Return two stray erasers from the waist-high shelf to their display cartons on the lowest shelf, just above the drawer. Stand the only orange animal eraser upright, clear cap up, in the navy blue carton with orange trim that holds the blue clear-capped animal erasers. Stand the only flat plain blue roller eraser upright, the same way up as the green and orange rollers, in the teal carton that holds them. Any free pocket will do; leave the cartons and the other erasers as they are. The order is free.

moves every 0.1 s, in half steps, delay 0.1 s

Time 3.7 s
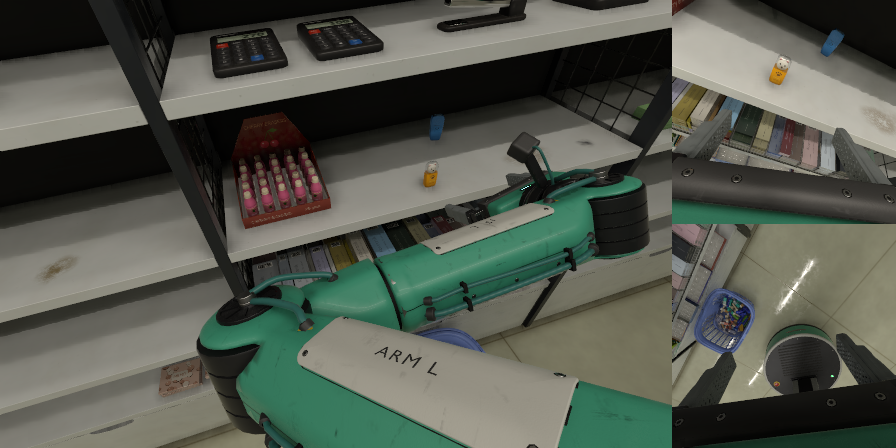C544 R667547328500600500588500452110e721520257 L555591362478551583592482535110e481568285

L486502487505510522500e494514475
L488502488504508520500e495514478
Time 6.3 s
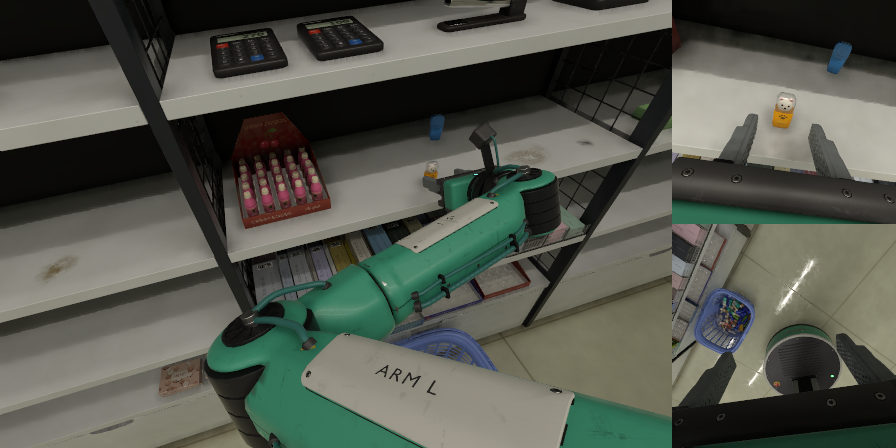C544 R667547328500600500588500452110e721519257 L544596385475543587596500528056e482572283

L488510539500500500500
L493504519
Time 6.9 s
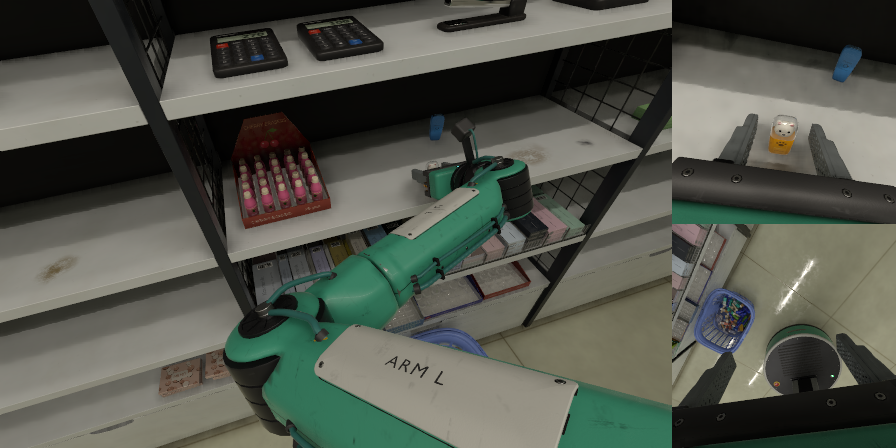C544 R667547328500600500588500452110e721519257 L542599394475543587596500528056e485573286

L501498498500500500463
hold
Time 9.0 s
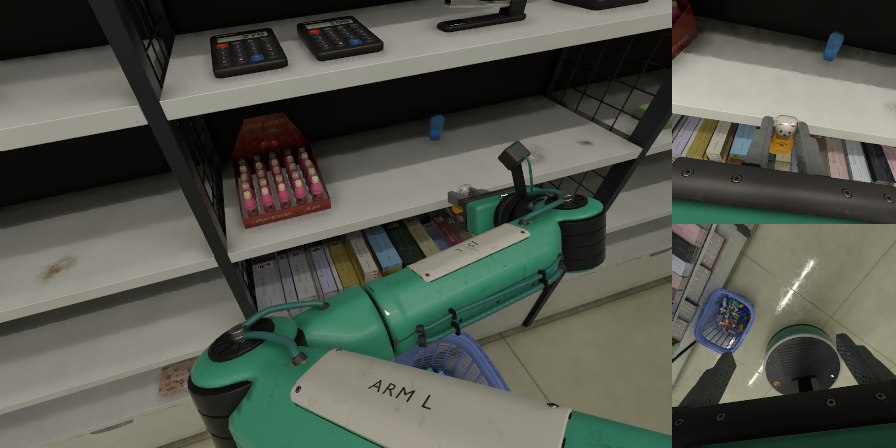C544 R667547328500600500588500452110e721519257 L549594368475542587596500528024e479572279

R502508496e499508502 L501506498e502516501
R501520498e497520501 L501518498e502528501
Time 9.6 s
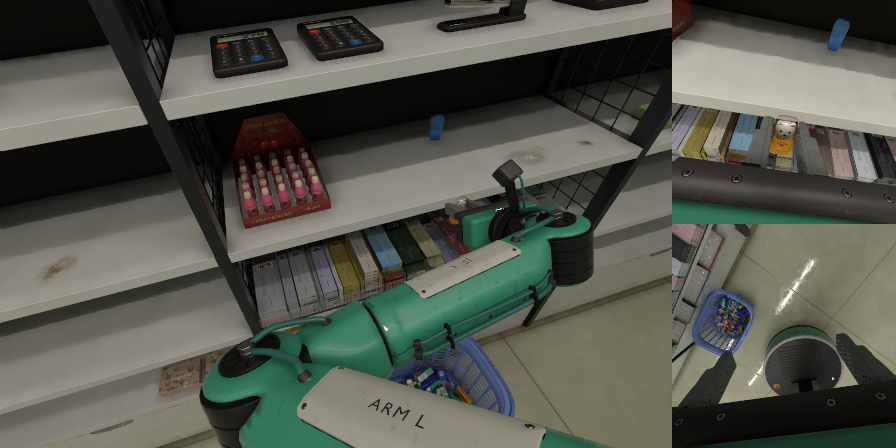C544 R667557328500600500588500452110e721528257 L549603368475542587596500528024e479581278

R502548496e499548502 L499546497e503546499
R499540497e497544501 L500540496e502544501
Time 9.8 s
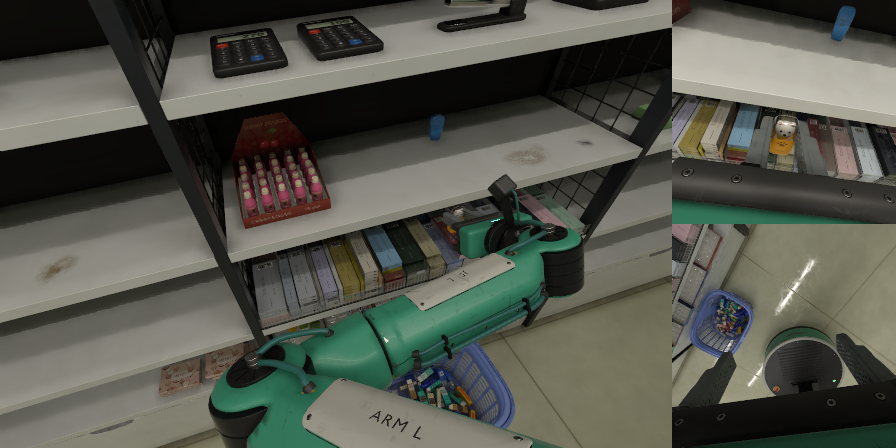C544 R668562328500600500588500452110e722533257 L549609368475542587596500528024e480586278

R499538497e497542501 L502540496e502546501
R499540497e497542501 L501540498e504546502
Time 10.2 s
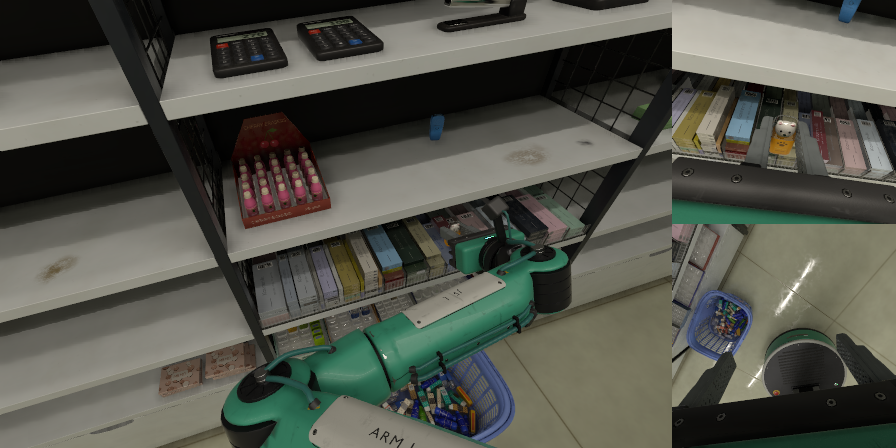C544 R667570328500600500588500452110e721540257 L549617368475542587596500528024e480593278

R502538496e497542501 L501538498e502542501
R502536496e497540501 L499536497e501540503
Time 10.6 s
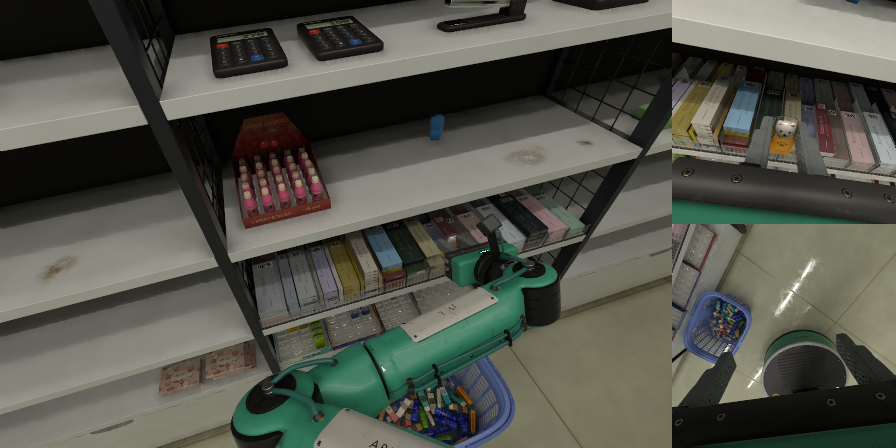C544 R667578328500600500588500452110e721549257 L549625368475542587596500528024e479602278

R499540497e497542501 L501538498e504544502
R501538498e497540501 L501536498e502544501
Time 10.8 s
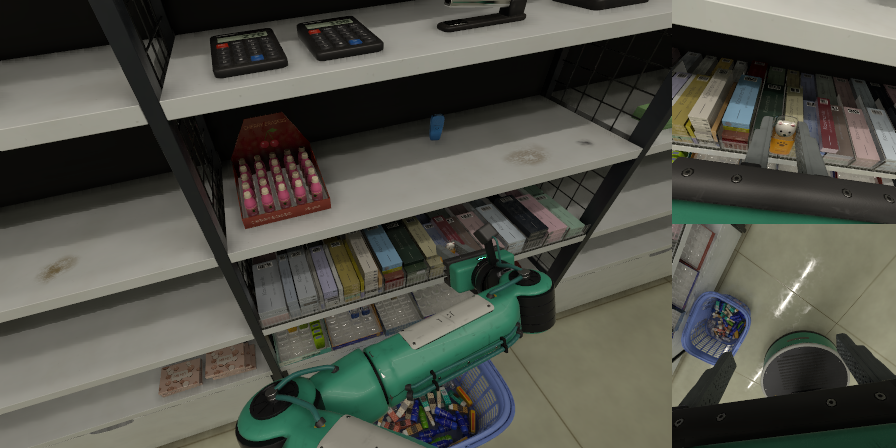C544 R667583328500600500588500452110e721553257 L549630368475542587596500528024e480606278

R501538498e499540502 L501536498e502542501
R501538498e499540502 L501538498e502542501
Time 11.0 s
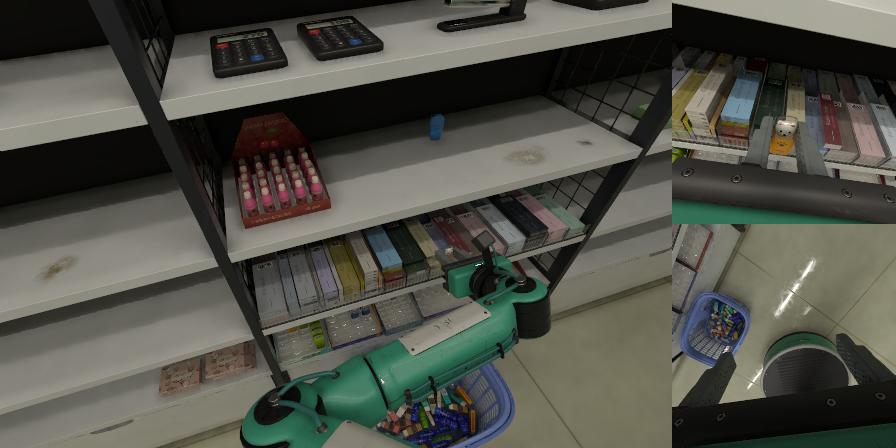C544 R667588328500600500588500452110e721560257 L549635368475542587596500528024e480613278

R500538496e499542502 L499538497e502542501
R502536496e497540501 L499534497e501542503
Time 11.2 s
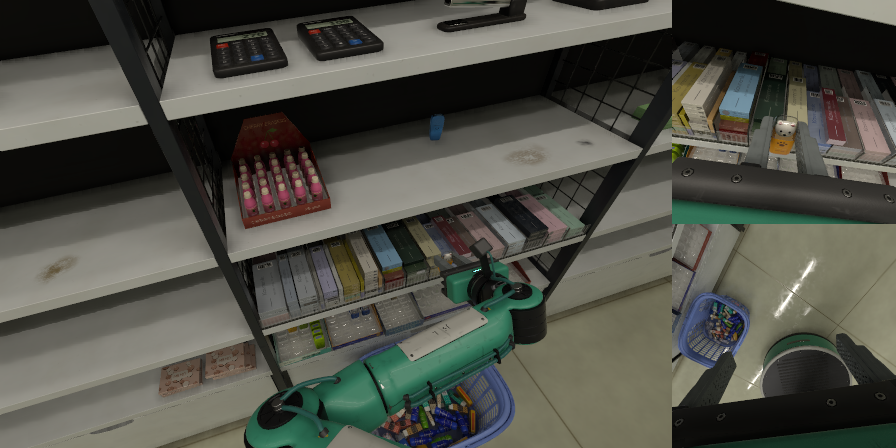C544 R667592328500600500588500452110e721562257 L549638368475542587596500528024e480615278

R501526498e496536503 L501526498e500540504
R501516498e496524503 L501514498e502528505
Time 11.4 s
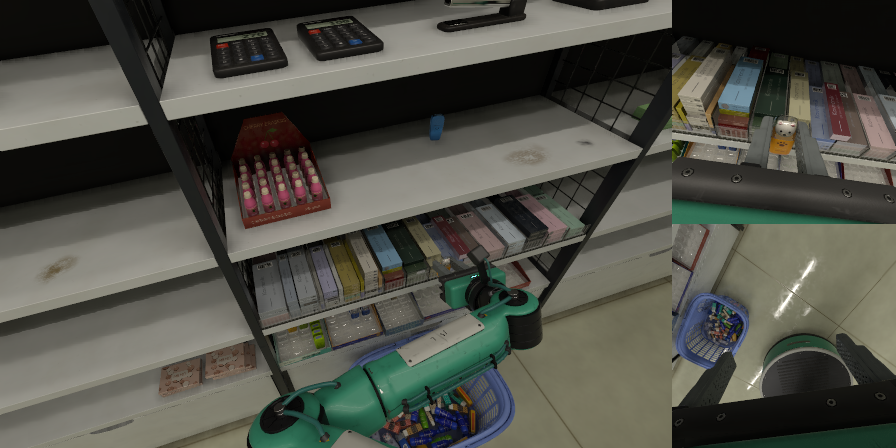C544 R667596328500600500588500452110e721568257 L549643368475542587596500528024e479621278

L501504498
hold
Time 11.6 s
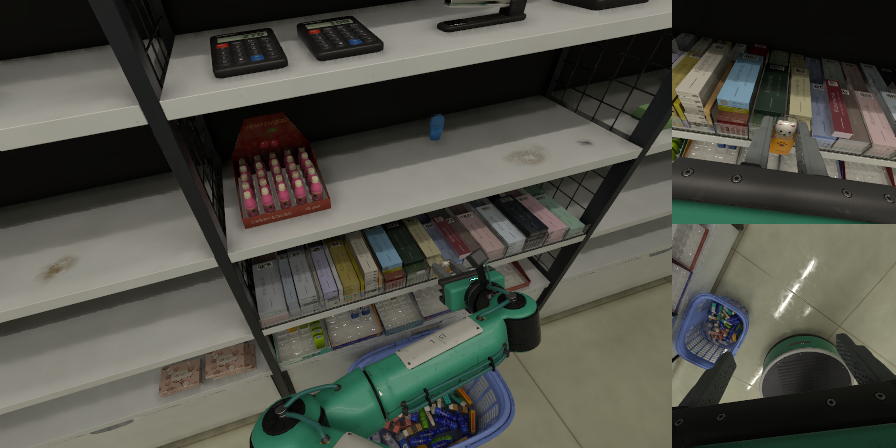C544 R667597328500600500588500452110e721569257 L549644368475542587596500528024e479622279

hold
hold
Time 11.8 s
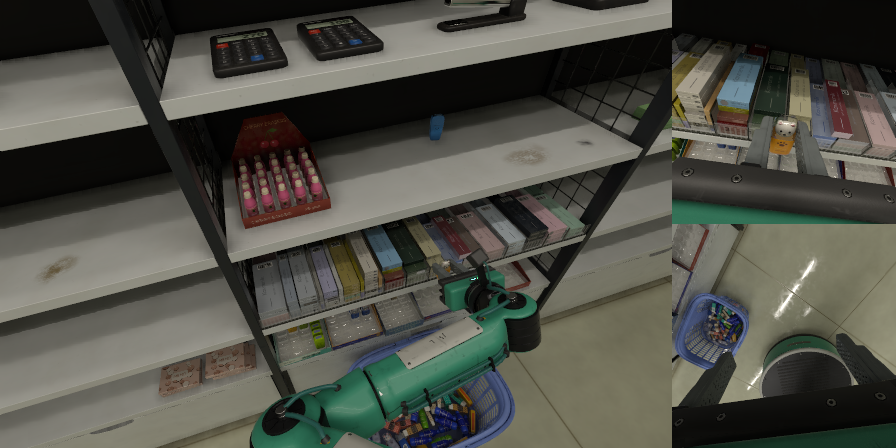C544 R667597328500600500588500452110e721569257 L549643368475542587596500528024e479622279

hold
L483516485505494503500
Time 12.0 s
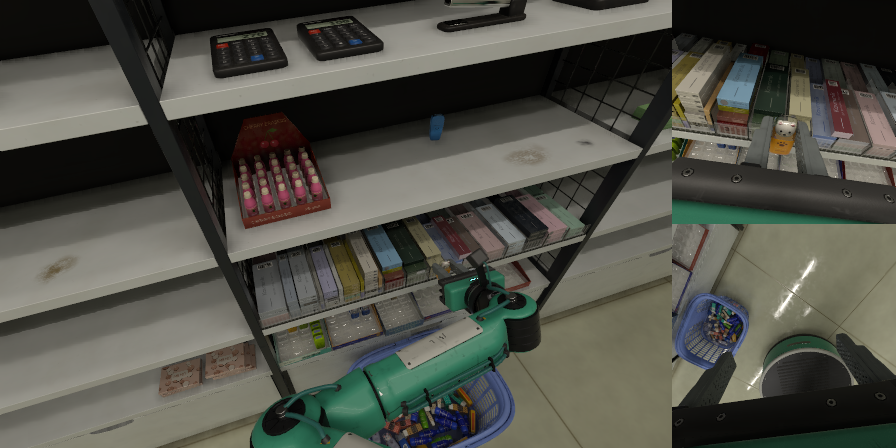C544 R667597328500600500588500452110e721569257 L549644368475542587596500528024e479622279

L464538472513490506500
L447558462518484509500
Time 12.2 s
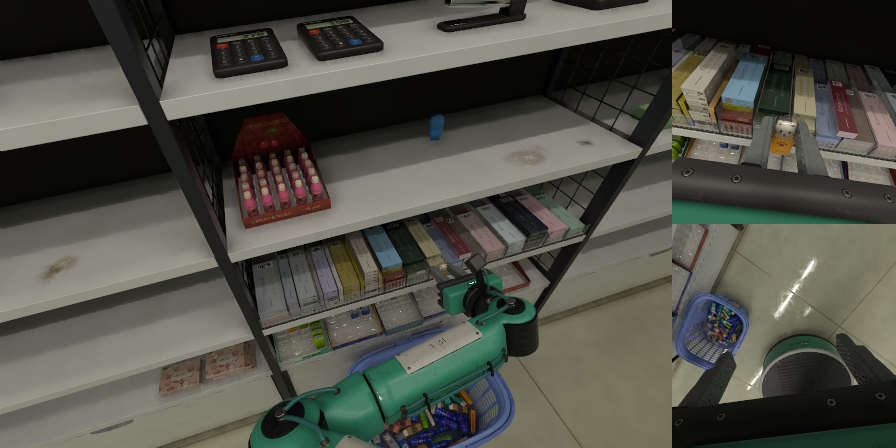C544 R667597328500600500588500452110e721569257 L545648365471538588595501531024e478623276

L437568455523480508500
L430572451524480509500
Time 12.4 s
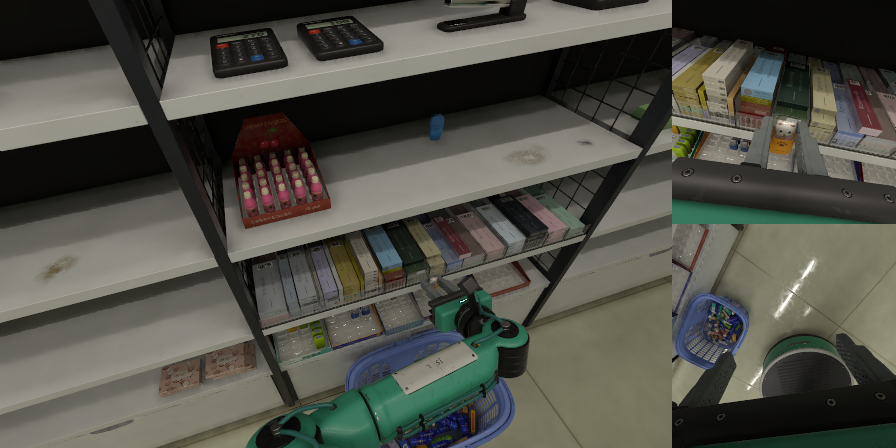C544 R667597328500600500588500452110e721569257 L541653362466532588593501536024e477624273

L427572452522482510500
L427580457514486507500
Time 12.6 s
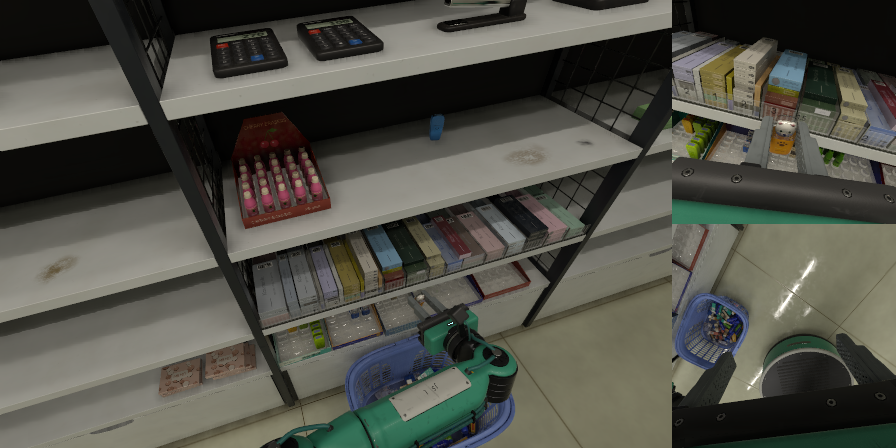C544 R667597328500600500588500452110e721569257 L531663356457521588590501544024e476627265

L432588466507492503500
L441594481496502498500
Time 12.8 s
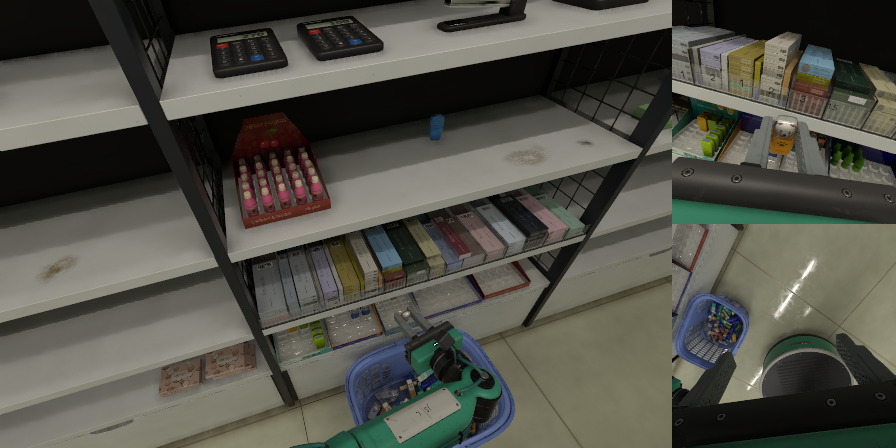C544 R667597328500600500588500452110e721569257 L524672352454518587589501547024e475628260

L446600497485512495500
L453598511476518491500
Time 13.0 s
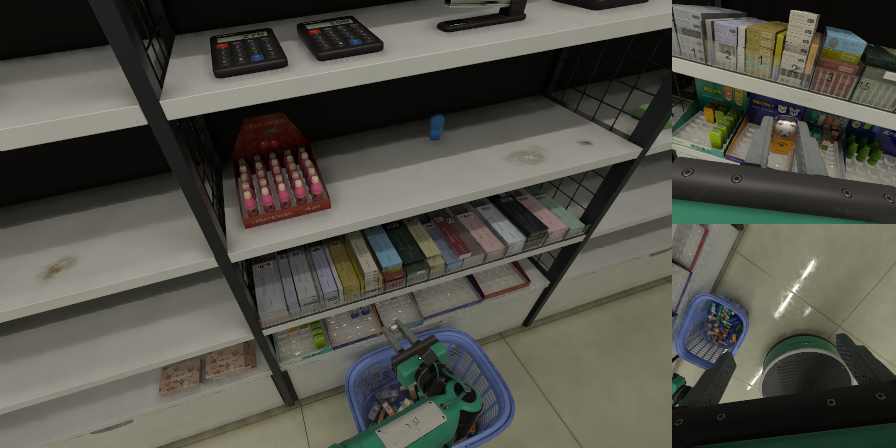C544 R667597328500600500588500452110e721569257 L519681351456521588590501544024e474627259

L456598519473520487500
L455590530476518489500
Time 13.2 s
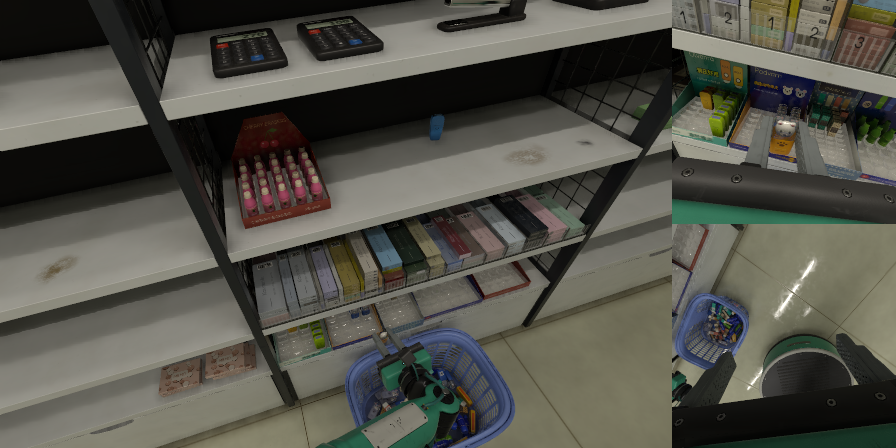C544 R667597328500600500588500452110e721569257 L513694354465533588593501536024e471623260

L449584538482516491500
L446572545489512495500
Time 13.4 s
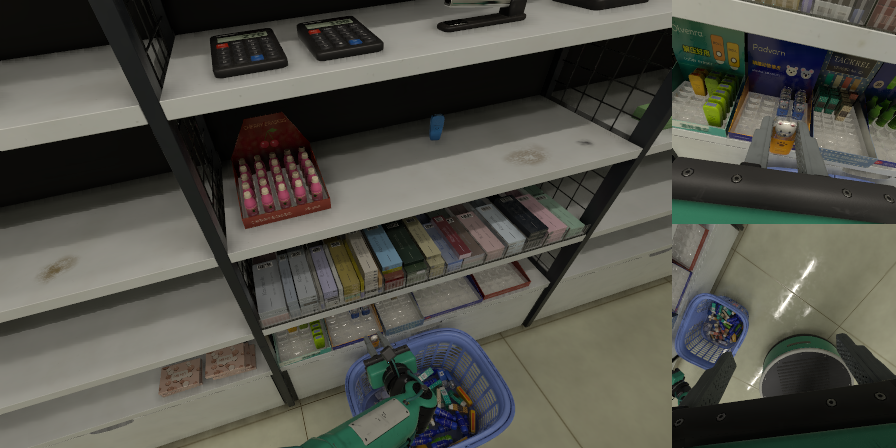C544 R667597328500600500588500452110e721569257 L509701357470538587595501532024e471622260

L446560550495506497500
L454546542
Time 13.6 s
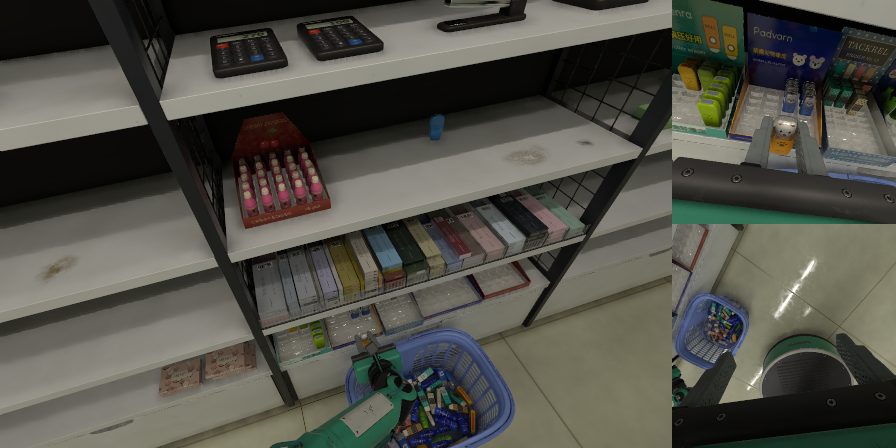C544 R667597328500600500588500452110e721569257 L503709362474541587596500528024e472623262

L465530532498502499500
L482514514
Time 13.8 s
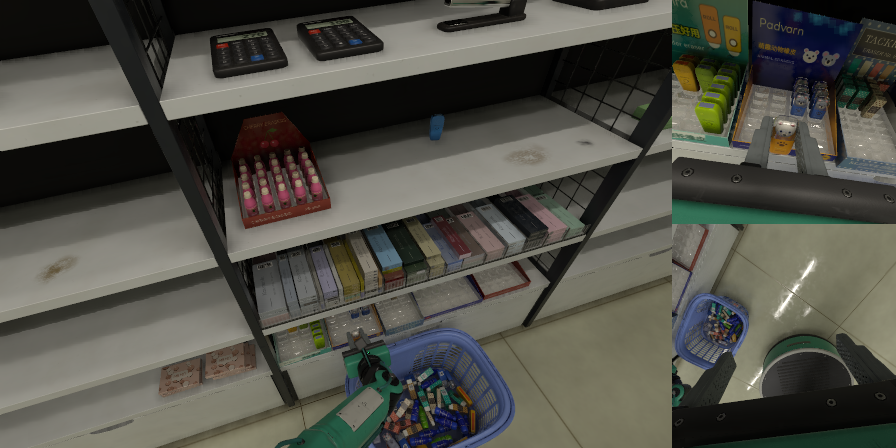C544 R667597328500600500588500452110e721569257 L498715367475542587596500528024e475626263

hold
hold
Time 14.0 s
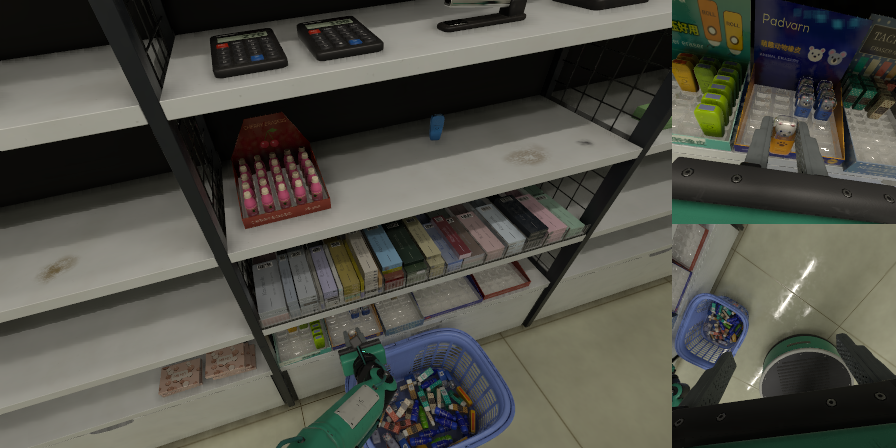C544 R667597328500600500588500452110e721569257 L497715368476543587596500527024e475626263

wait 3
L500496500
L499496502
hold
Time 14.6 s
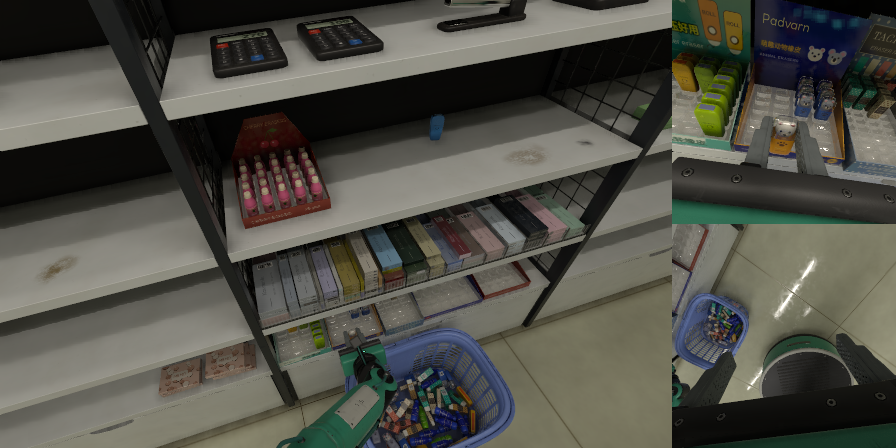C544 R667597328500600500588500452110e721569257 L497715368475543587596500527024e475626264

hold
L501498498
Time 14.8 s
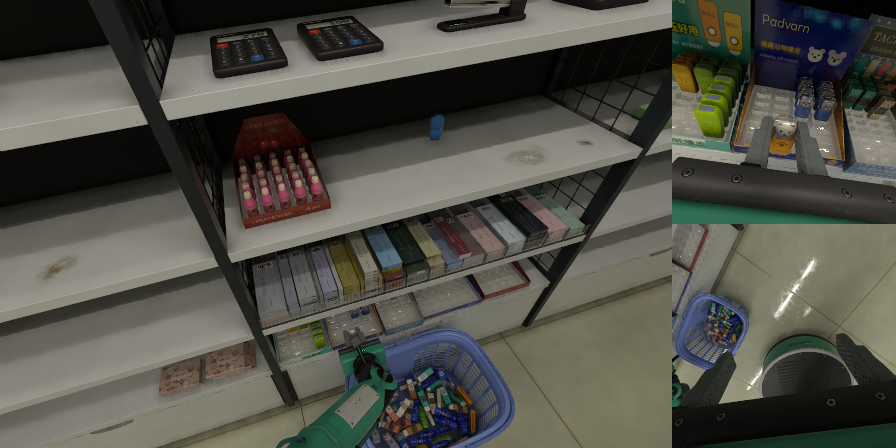C544 R667597328500600500588500452110e721569257 L497715368475543587596500527024e475626264

hold
L500500504506500507500
L498504513513500515500
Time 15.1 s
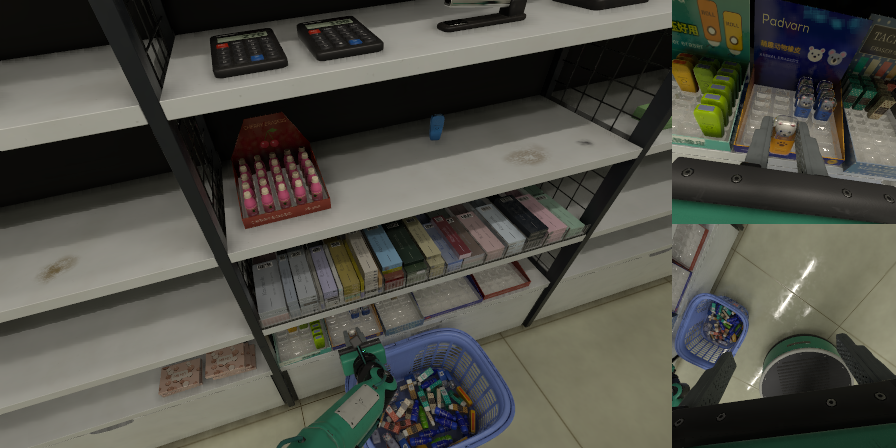C544 R667597328500600500588500452110e721569257 L497715368475542587596500527024e475627264

L496508518519498520500
L496510522522498524500
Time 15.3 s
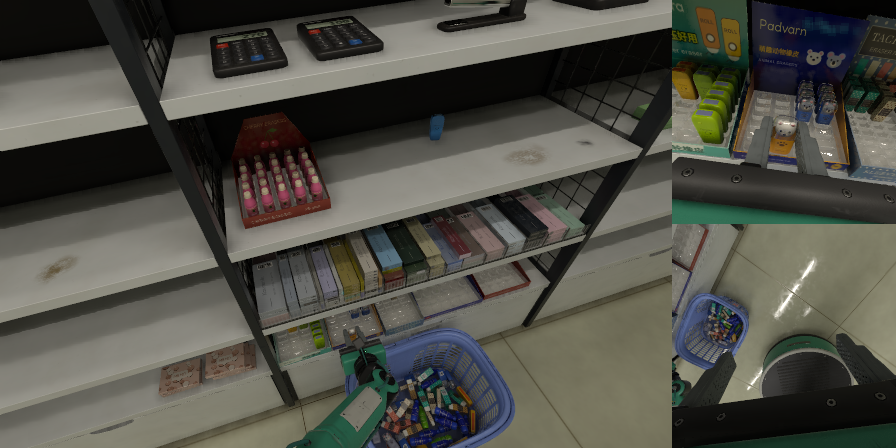C544 R667597328500600500588500452110e721569257 L496716370472533590596506528024e480633263

L500516520521500521500
L500522513515500516500
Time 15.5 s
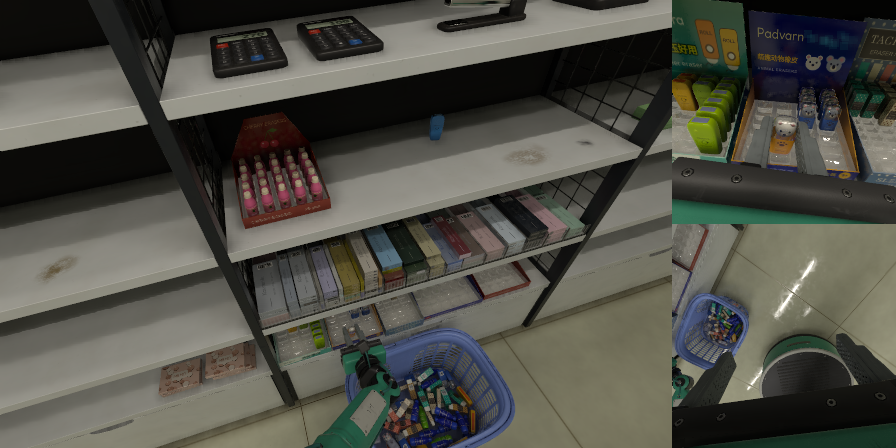C544 R667597328500600500588500452110e721569257 L496718372469526592595511529024e482636263

L501520507509500509500
L501508503
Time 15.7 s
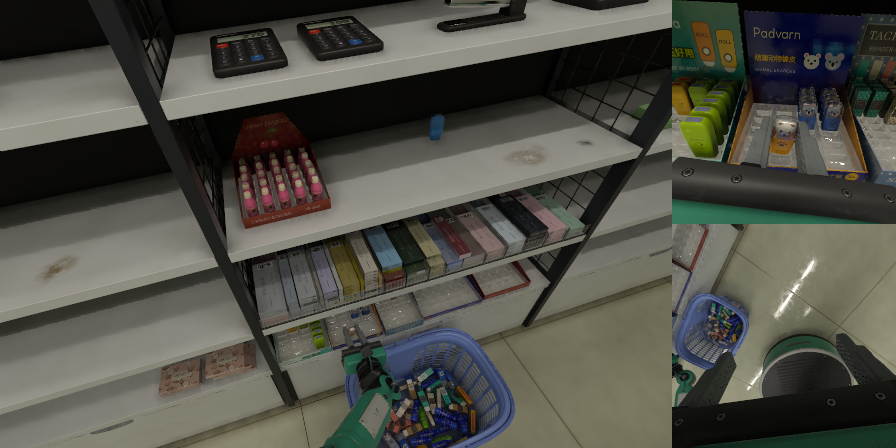C544 R667597328500600500588500452110e721569257 L496721374468520593595514529024e487641264

hold
hold
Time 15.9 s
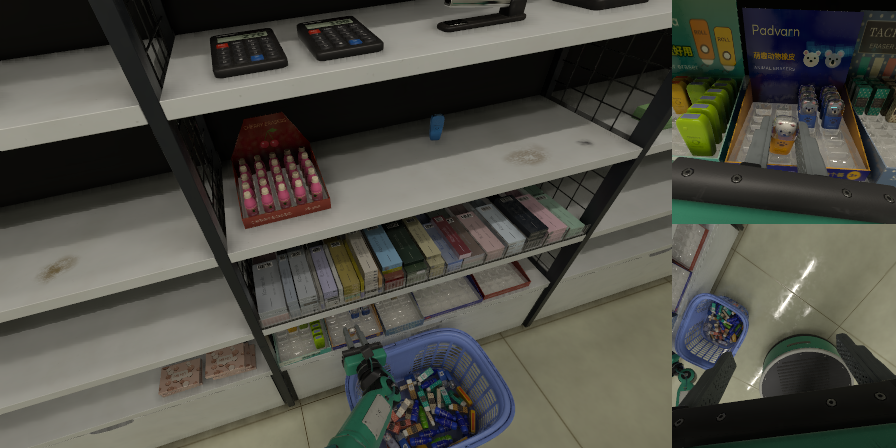C544 R667597328500600500588500452110e721569257 L496721374468519593595515529024e489642265

L498504499
L501510498
L507508494
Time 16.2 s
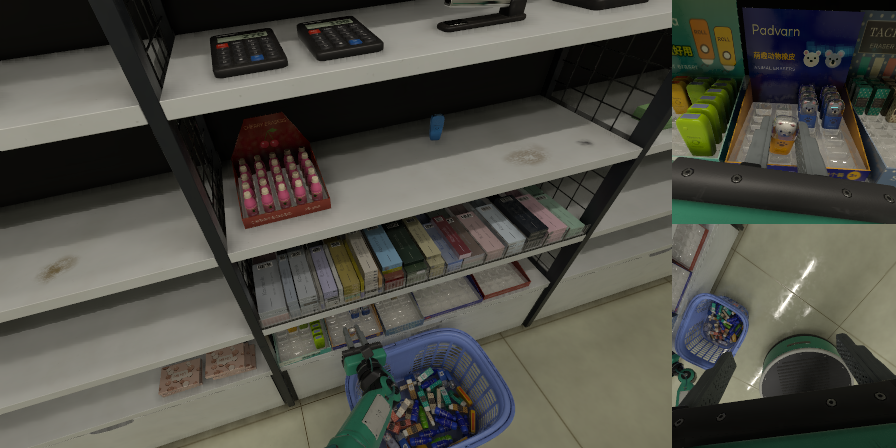C544 R667597328500600500588500452110e721569257 L496722374468519593595515529024e490643265

L508504493
L505504494496500498500
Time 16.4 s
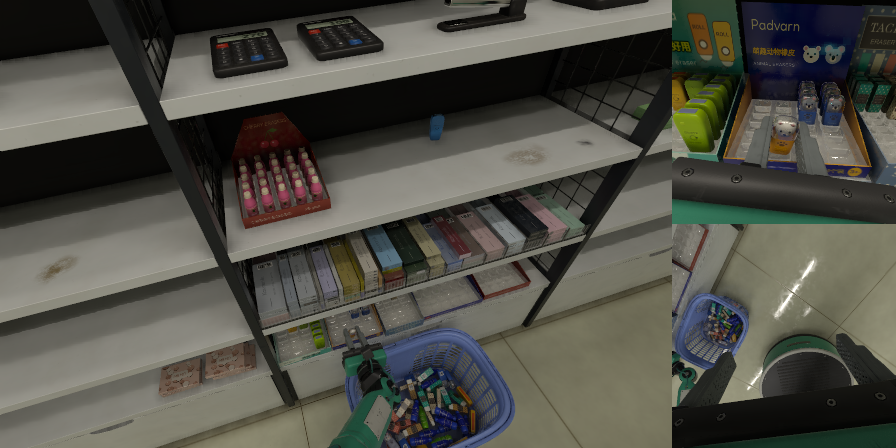C544 R667597328500600500588500452110e721569257 L496723374468519593595515529024e491644265

L501506498493500492500
L495510502485500484500
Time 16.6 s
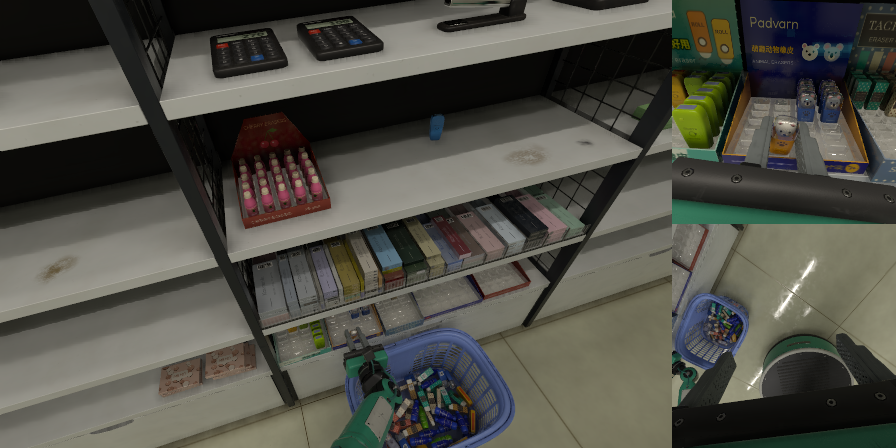C544 R667597328500600500588500452110e721569257 L497724373468520593595514529024e491644265

L492514507479500479500
L491510509478500476500
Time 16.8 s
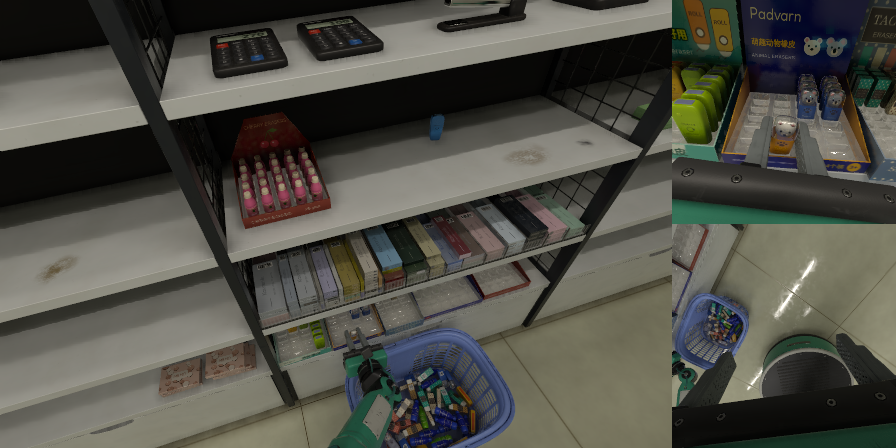C544 R667597328500600500588500452110e721569257 L496726374470528591595509528024e488641265

L495506506480500477500
L496502503486500487500
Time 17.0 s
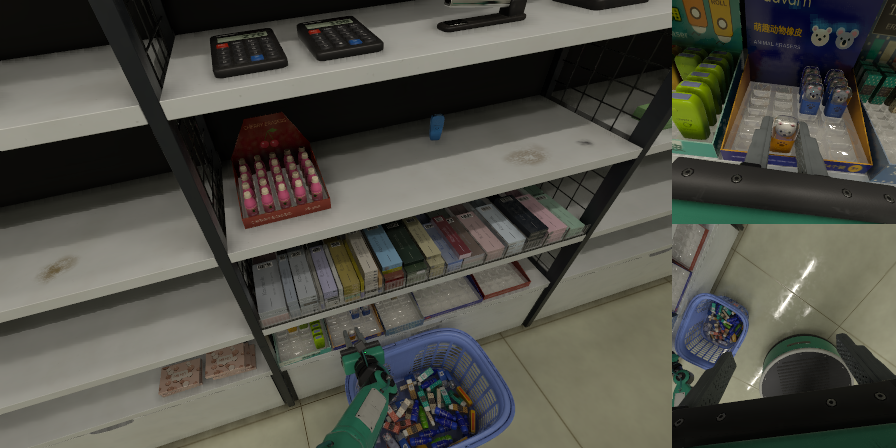C544 R667597328500600500588500452110e721569257 L496727375472536589596505528024e487640265

L500500500495500496500
hold
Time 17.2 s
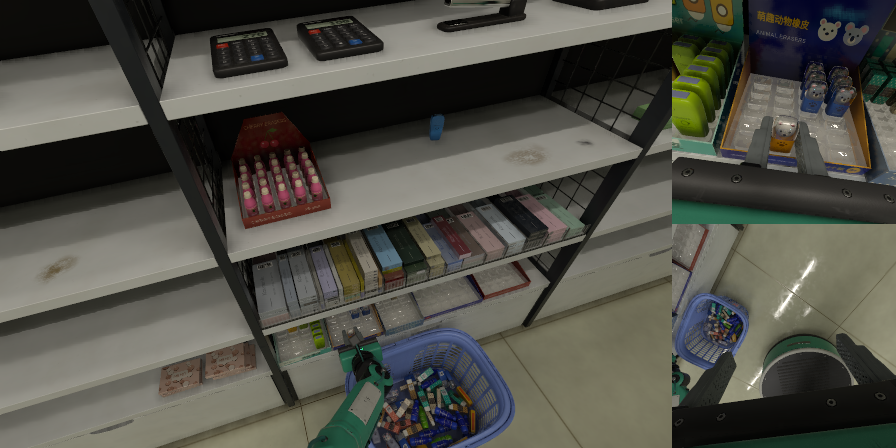C544 R667597328500600500588500452110e721569257 L495727375475543587596501528024e485638266

hold
L500498500500500500514
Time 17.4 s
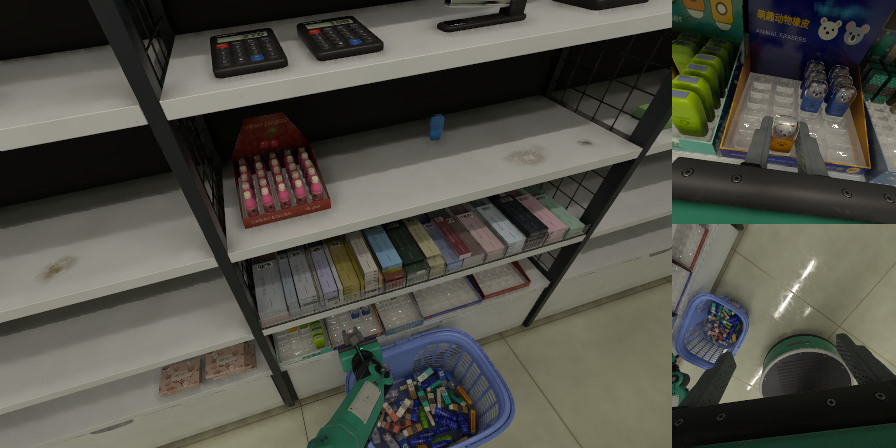C544 R667597328500600500588500452110e721569257 L495727375475543587596500528024e485638266

hold
hold
